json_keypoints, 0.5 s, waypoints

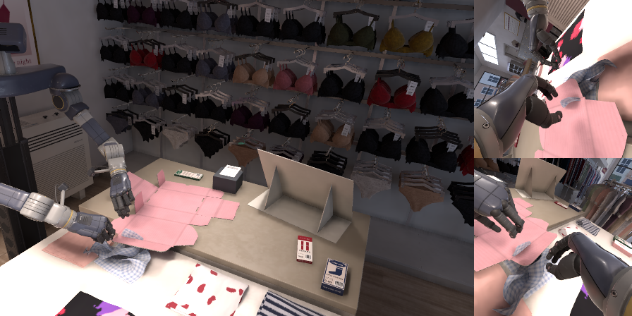R 694 -166 93, -3 39 -92, 85 50 18, 4, tips 15 38 124, 24 57 125, 6 56 125, -10 40 66, -21 39 59. L 650 -25 95, 41 3 -91, -55 81 -22, 32, tips 15 -23 124, 23 -70 126, 6 -70 125, -10 -40 66, -21 -39 59. Base. Camera 1460 -783 820, -40 82 -41, 88 46 7
{"right": {"points": [697.4, -212.2, 203.2, 683.6, -171.5, 90.5, 703.9, -159.6, 94.9], "thumb": [15.1, 37.6, 123.9], "index": [23.7, 56.9, 125.1], "middle": [6.3, 56.3, 124.9], "ring": [-9.7, 40.2, 65.7], "little": [-21.4, 39.1, 59.4]}, "left": {"points": [600.8, -29.1, 203.9, 635.6, -4.0, 88.9, 664.3, -46.2, 100.2], "thumb": [15.1, -22.9, 124.0], "index": [23.5, -70.1, 125.5], "middle": [6.2, -70.4, 125.2], "ring": [-9.7, -40.0, 66.4], "little": [-20.7, -39.3, 59.4]}, "base": [0.0, 0.0, 0.000]}

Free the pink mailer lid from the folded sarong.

{"right": {"points": [707.5, -229.5, 191.7, 691.1, -179.3, 83.5, 709.2, -171.5, 86.2], "thumb": [15.3, 43.4, 124.4], "index": [23.7, 50.6, 125.1], "middle": [6.4, 50.3, 125.0], "ring": [-9.7, 40.2, 66.7], "little": [-21.4, 39.1, 60.0]}, "left": {"points": [607.1, -46.8, 188.0, 651.2, -24.9, 75.7, 671.7, -69.8, 86.3], "thumb": [15.1, -23.9, 124.0], "index": [23.5, -69.8, 125.3], "middle": [6.4, -69.4, 125.2], "ring": [-9.8, -40.0, 66.6], "little": [-20.5, -39.3, 58.7]}}
